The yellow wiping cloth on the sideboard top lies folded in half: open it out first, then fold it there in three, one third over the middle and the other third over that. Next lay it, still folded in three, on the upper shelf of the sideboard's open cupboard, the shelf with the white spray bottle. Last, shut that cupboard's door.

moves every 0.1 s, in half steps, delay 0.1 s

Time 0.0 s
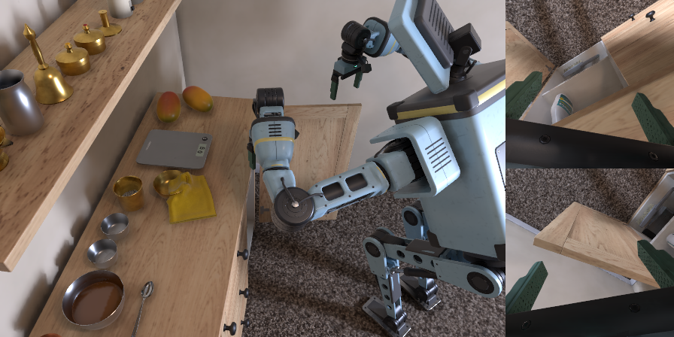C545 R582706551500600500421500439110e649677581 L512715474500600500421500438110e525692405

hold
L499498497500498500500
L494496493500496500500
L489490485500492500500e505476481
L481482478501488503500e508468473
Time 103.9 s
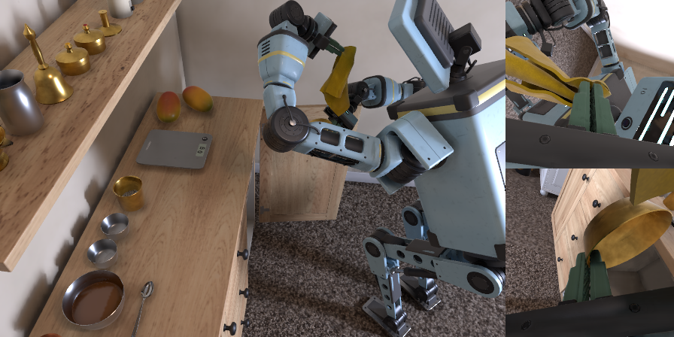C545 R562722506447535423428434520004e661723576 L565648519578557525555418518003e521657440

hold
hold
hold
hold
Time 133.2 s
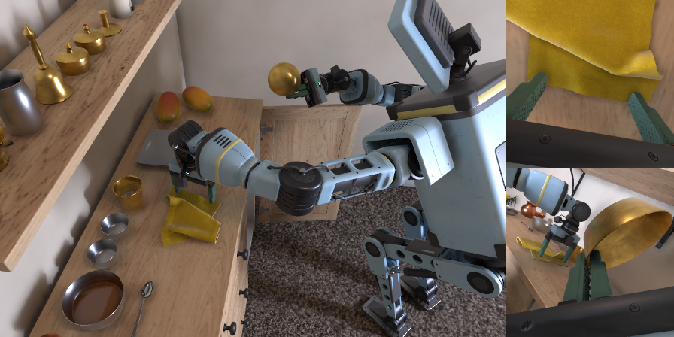C545 R526674502422483440466431563004e636716556 L459720440500600500407500538100e526670402

L499510502
L500506500
hold
L500502500
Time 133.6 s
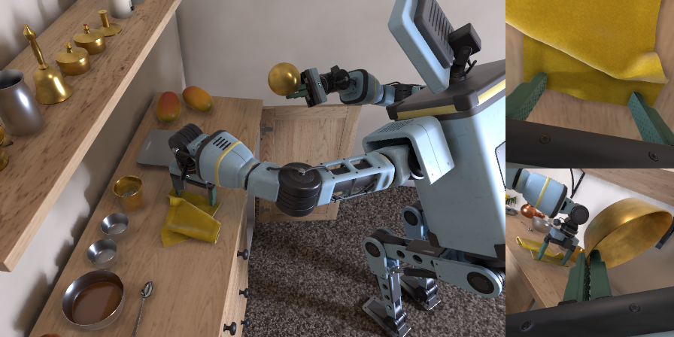C545 R526674502422483440466430563004e636716556 L459722440500600500407500538100e526670402

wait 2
L502502505500498500500
L505502510500496500500
L506502513500494500500
L506502517500492500500
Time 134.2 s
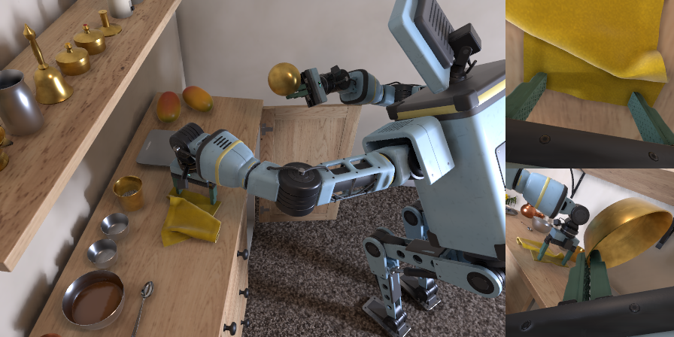C545 R526674502422483440466431563004e636716556 L460722442500600500406500535100e526670402

L507502520500492500500
L507502520501492498500
L507502520501492498500
L507502522500492500500
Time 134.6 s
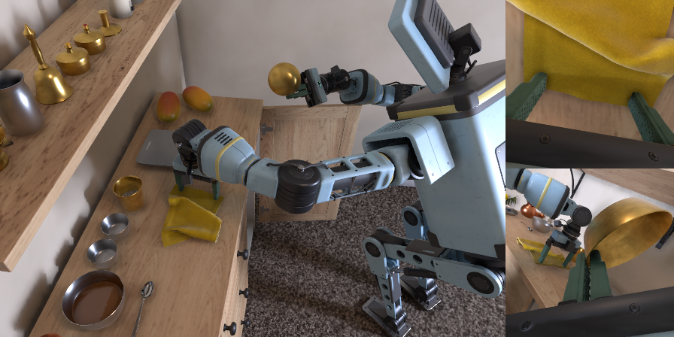C545 R526674502422483440466431563004e636716556 L461722446500600500404500529100e525668404

L507502522500492500500
L505502519500492500500
L505502515500494500500
L504502512500496500500
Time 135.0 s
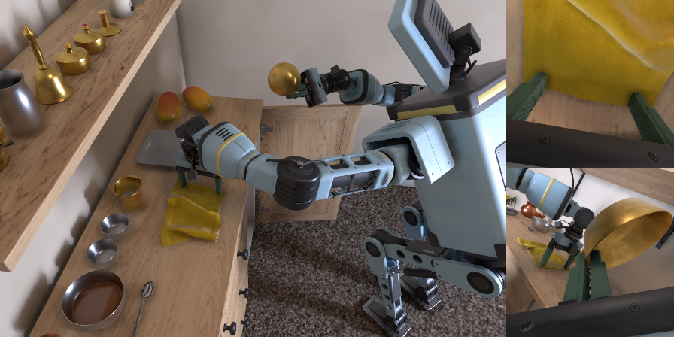C545 R526674502422483440466431563004e636716556 L462722449500600500403500524100e525668405

hold
L500502504
hold
hold
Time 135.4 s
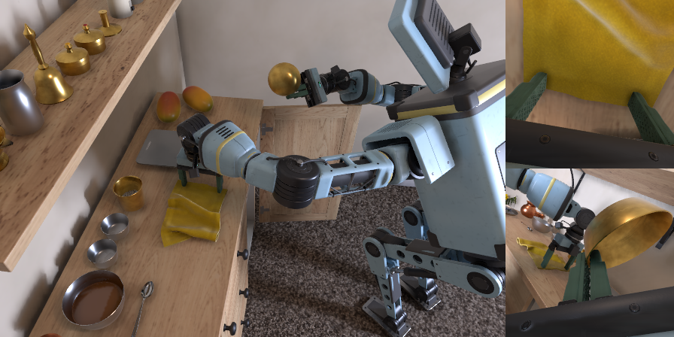C545 R526674502422483440466430563004e636716556 L463722451500600500403500523100e525667405

hold
L502502505502498501500
L503502510502496501500
L503502514500494500500
L502504516500494500500
